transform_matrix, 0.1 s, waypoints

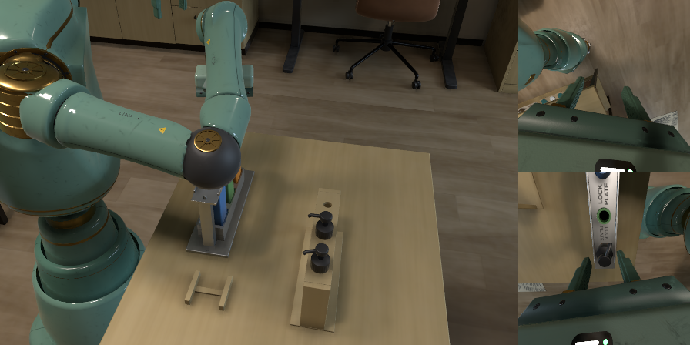R 398 -144 196, 0 0 -100, -97 24 0, 47. L 331 237 293, -7 11 -99, 86 51 0, 68. Base. Camera 265 -966 776, 18 73 -66, 97 -24 0
right matrix: -0.237 -0.972 0.001 0.398 -0.972 0.237 0.001 -0.144 -0.001 -0.001 -1.000 0.196; gripper: 0.047
left matrix: -0.509 0.858 -0.066 0.331 0.851 0.513 0.110 0.237 0.129 0.000 -0.992 0.293; gripper: 0.068
base: 0.000 0.000 0.000

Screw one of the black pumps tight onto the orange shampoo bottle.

right matrix: 0.323 -0.946 0.000 0.398 -0.946 -0.323 0.001 -0.144 -0.001 -0.001 -1.000 0.218
left matrix: -0.508 0.859 -0.070 0.331 0.850 0.513 0.118 0.237 0.137 0.001 -0.991 0.293
